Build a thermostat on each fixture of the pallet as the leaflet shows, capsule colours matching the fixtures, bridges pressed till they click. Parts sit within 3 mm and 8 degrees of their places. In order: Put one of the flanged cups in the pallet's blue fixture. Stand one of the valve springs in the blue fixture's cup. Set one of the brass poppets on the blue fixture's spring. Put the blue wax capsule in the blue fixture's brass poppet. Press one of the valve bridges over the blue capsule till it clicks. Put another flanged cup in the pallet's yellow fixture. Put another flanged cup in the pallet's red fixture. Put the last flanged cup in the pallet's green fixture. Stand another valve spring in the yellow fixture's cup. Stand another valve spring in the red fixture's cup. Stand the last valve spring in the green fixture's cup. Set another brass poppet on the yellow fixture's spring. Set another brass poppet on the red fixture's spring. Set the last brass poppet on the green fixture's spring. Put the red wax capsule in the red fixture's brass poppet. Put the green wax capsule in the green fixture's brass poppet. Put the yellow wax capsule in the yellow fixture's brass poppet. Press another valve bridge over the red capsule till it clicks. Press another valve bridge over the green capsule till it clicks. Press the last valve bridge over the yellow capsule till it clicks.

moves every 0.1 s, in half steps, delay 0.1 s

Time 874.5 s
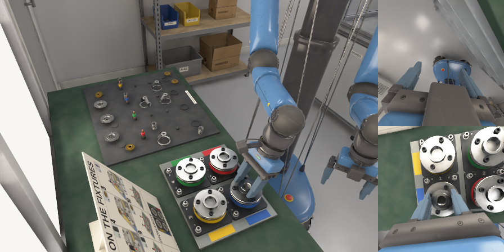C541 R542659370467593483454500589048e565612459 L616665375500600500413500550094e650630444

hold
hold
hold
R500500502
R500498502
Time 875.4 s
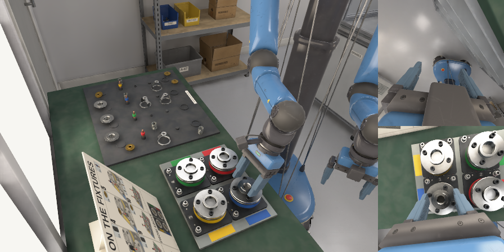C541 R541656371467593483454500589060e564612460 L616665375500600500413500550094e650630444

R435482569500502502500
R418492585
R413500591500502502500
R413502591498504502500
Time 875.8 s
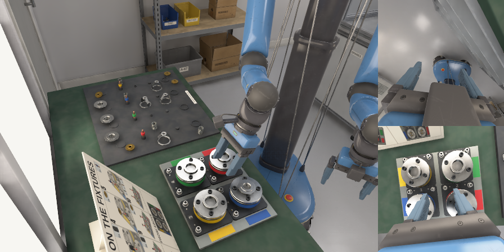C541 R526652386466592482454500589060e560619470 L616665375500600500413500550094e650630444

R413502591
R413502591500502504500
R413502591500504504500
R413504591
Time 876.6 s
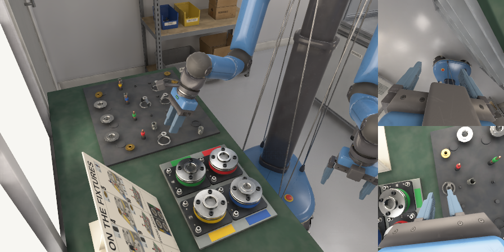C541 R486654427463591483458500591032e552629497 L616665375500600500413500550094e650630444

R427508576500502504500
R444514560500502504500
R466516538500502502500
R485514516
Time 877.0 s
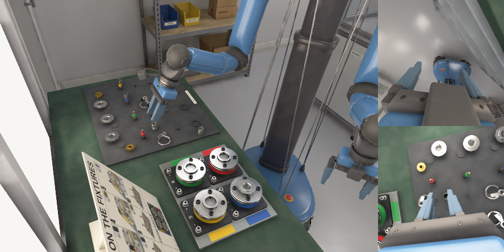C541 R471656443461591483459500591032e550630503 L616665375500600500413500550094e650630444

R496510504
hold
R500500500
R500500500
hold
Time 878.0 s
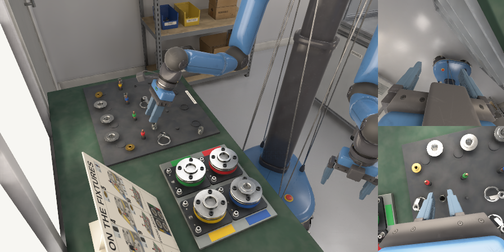C541 R470660444461591483460500592032e550630504 L616665375500600500413500550094e650630444

R500534500
R500530502
R500520502500500500468
R500510500
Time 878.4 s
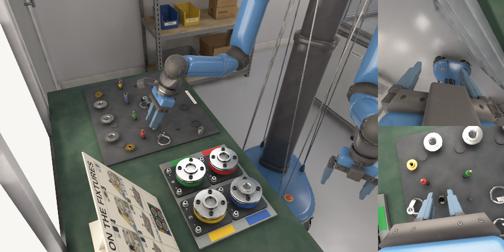C541 R470666444461591483460500592032e552631505 L616665375500600500413500550094e650630444

hold
hold
hold
hold
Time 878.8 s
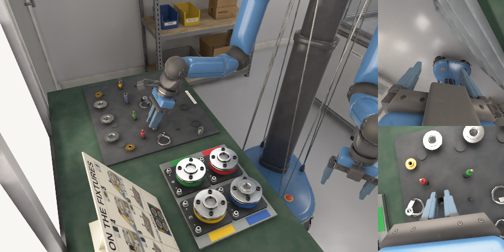C541 R470667444461591483460500592018e552631505 L616665375500600500413500550094e650630444

R500496500
R500484500
R504468496
R518452482
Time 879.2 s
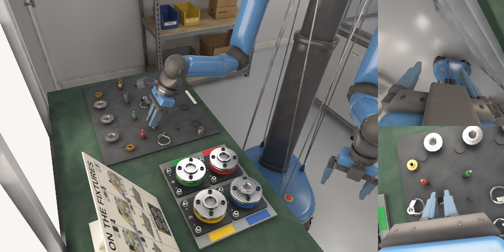C541 R470664444461591483460500592018e552631505 L616665375500600500413500550094e650630444

R535444464
R559454442
R576470420
R585482409
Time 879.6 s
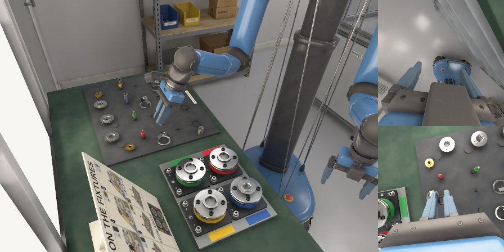C541 R480654434461590483460500592018e551630501 L616665375500600500413500550094e650630444

R589490409
R589492409
R587492409
R587490409
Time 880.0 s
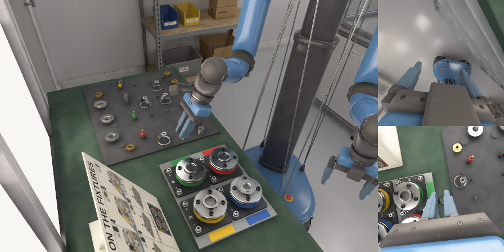C541 R500651413461590484460499592018e554628492 L616665375500600500413500550094e650630444

R589490409
R589490409
R587490409
R587492409
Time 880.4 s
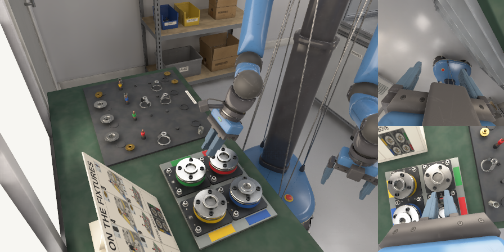C541 R520649392461591484460499592018e558623478 L616665375500600500413500550094e650630444

R586492411
R577496422
R560502438
R538506460
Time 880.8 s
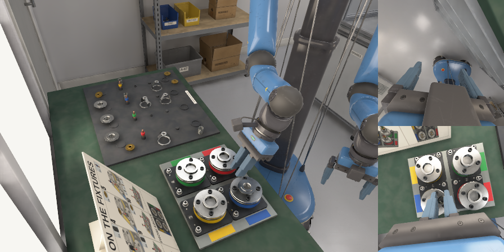C541 R538649374461591484460499592018e564615463 L616665375500600500413500550094e650630444

R518508480
R507506493
R502504498
hold
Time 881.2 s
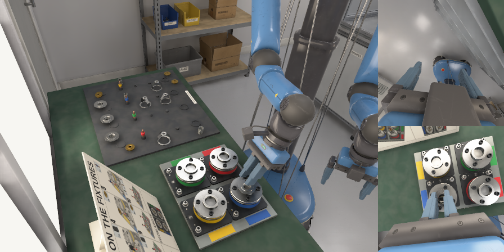C541 R543650370461591483460500592018e566611458 L616665375500600500413500550094e650630444

hold
hold
hold
hold
R498506502
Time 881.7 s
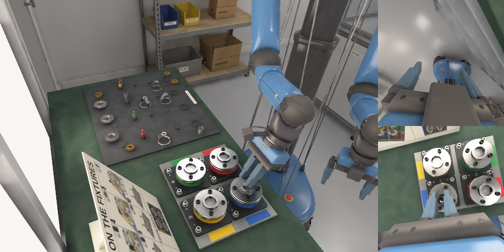C541 R543650370461591483460500592018e566611458 L616665375500600500413500550094e650630444

R498512502
R498518500
R500520500
R500518500
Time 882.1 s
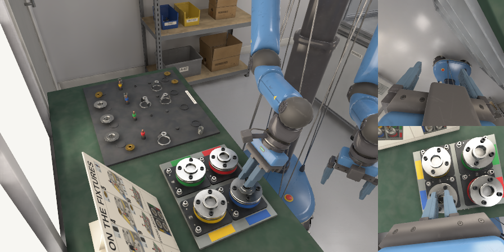C541 R542653370461591483460500592018e566611459 L616665375500600500413500550094e650630444

R500514502
R500508502
hold
hold
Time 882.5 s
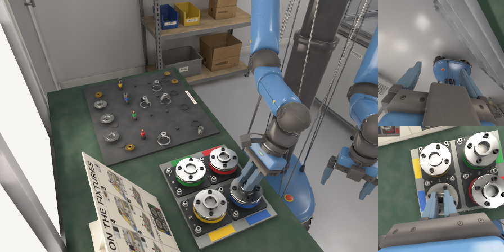C541 R542656370461591483460500592018e566612459 L616665375500600500413500550094e650630444

R500500500500502500512
hold
hold
hold
R500496500
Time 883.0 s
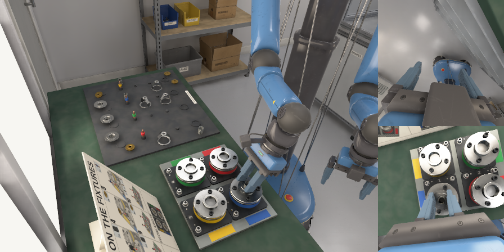C541 R542656370461591484461500592030e566612459 L616665375500600500413500550094e650630444

R500484502
R496470504500500500513
R486466521500500498500
R474466543502502496500
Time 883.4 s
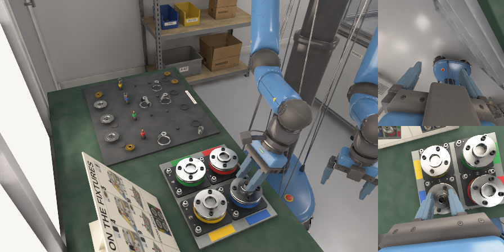C541 R542653370461591484460500592043e566612459 L616665375500600500413500550094e650630444

R459480570504506496500
R445496592503508494500
R440506606501508494500
R439506611502506496500
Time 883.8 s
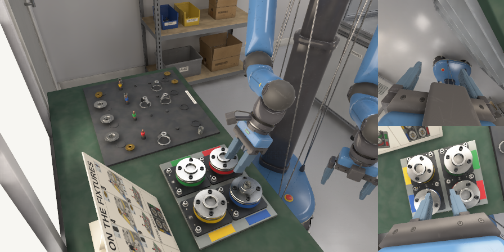C541 R533648385464592486464500593043e562619469 L616666375500600500413500550094e650630444

R441506612502506498500
R445504614
R447504616500504504500
R449506618501502506500
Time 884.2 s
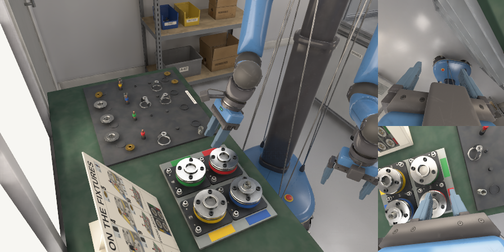C541 R520649409466593487467501594043e559627488 L616665375500600500413500550094e650630444

R452506619501502508500
R454504619499502510500
R458504619497504512500
R460504621497508512500
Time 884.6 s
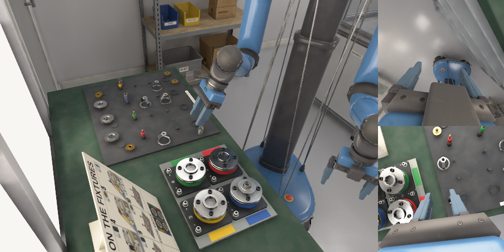C541 R509650435461591487469500595043e562632508 L616665375500600500413500550094e650630444

R462504622499518510500
R466504622499528508500
R468504620501540506500
R470504622502552504500
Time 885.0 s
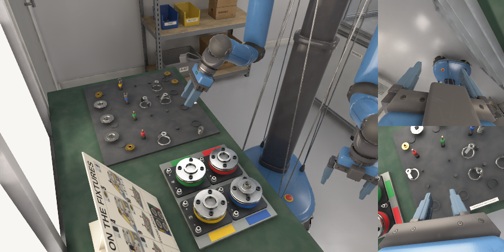C541 R501651462453588490481501598043e573632526 L616665375500600500413500550094e650630444

R472504623502566500500
R474504621500576498500
R478504617500580496500
R481504612500582496500
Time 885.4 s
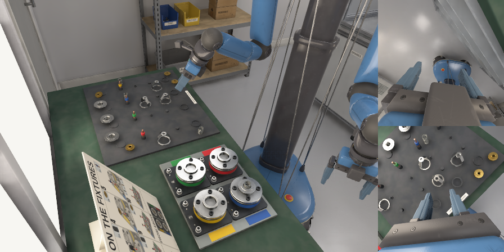C541 R494652489454588513528501596043e579632528 L616665375500600500413500550094e650630444

R481504608498584496500
R482506604498582496500
R485510592498572496500
R487516572498558498500
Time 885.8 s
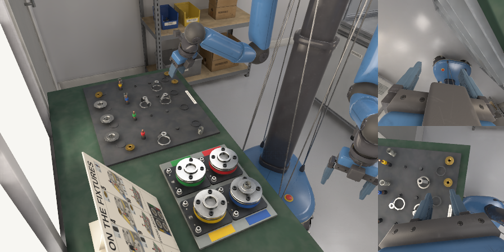C541 R490653514473590534579501561043e574633521 L616665375500600500413500550094e650630444

R492520543500534498500
R498520518500514500500
R498512504
R500504500502502500500
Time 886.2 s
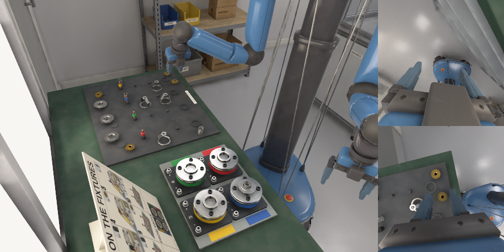C541 R488657524484591539593500537043e570633519 L616665375500600500413500550094e650630444

hold
hold
R498500500
hold
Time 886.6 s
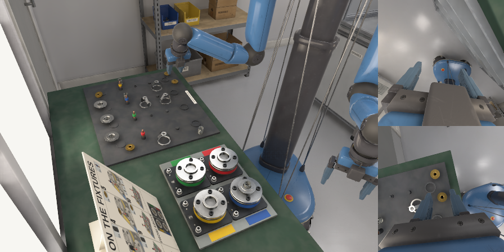C541 R488658524485590540593500536043e570633519 L616665375500600500413500550094e650630444

hold
hold
R498506502
R496514502
R498524502
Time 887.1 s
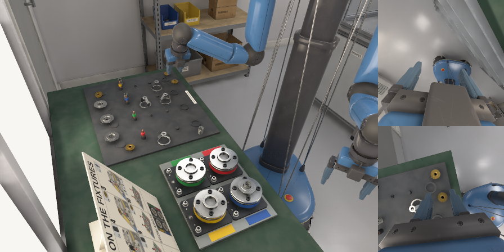C541 R488659524485590540593500536043e570633519 L616665375500600500413500550094e650630444

R500532502
R500536500
R500534500
R500528500
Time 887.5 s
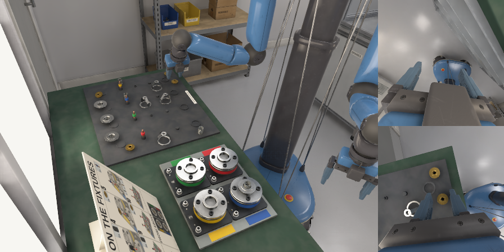C541 R488665524485590540593500536043e572633519 L616665375500600500413500550094e650630444

R500520500500500500460
R500510500500500500460
R502502500500500500460
hold
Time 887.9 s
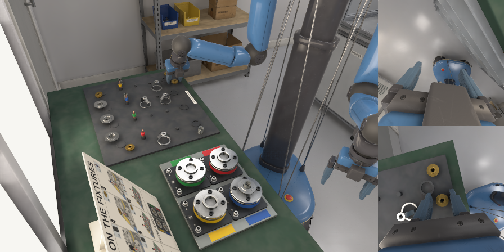C541 R488670524485590540593500536043e573633519 L616665375500600500413500550094e650630444

R500498500498500500460
hold
R500496500
R500484500
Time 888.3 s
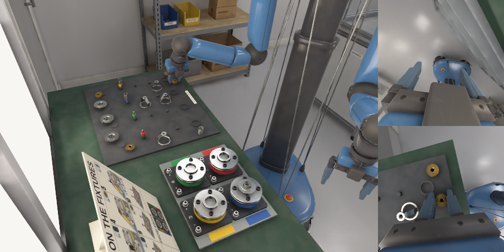C541 R488670524485591539593500536030e573633519 L616665375500600500413500550094e650630444

R499470494502496500500
R501454474502488502500
R505444449502478502500
R509454427504468502500
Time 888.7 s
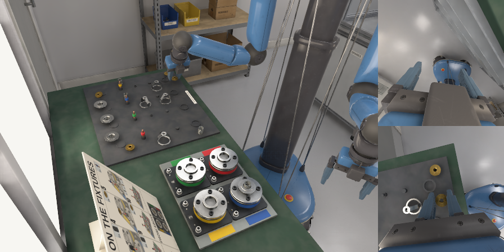C541 R488663522482590539592500540030e572633519 L616665375500600500413500550094e650630444

R509470411504460502500
R511484404504456502500
R510492400504456504500
R510494399502456504500
